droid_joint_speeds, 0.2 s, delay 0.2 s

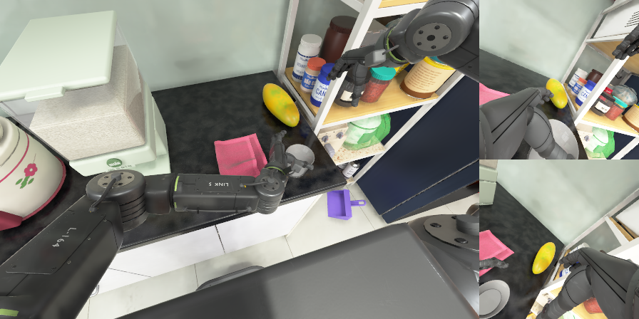R joints 42 92 -26 126 79 -71 37, 437 -366 282, 0 0 -100, 100 0 0, 81, tips 13 -10 103, 18 89 104, 3 90 105, -11 90 102, -24 88 86. L joints 60 -5 -104 93 -17 -62 167, 408 -282 117, 16 -92 -35, -99 -17 0, 81, tips 12 27 93, 18 -106 93, 3 -107 94, -11 -108 91, -25 -102 74. Torso joints 729. Camera 121 -23 577, 54 -16 -83, -28 -96 0

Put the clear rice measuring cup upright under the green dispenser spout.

[0.00, 0.01, 0.00, 0.00, 0.00, 0.01, 0.00, 0.00, 0.000, 0.000, 0.000, 0.000, 0.000, 0.000, 0.000, 0.000, 0.000, 0.000, 0.000, 0.000, 0.000, 0.000, 0.000, -0.14, -0.04, -0.01, -0.18, -0.15, 0.11, 0.03, 0.00, 0.000, 0.000, 0.000, 0.000, 0.005, 0.005, 0.000, 0.005, 0.005, 0.000, 0.014, 0.009, -0.004, 0.007, 0.007, 0.000]
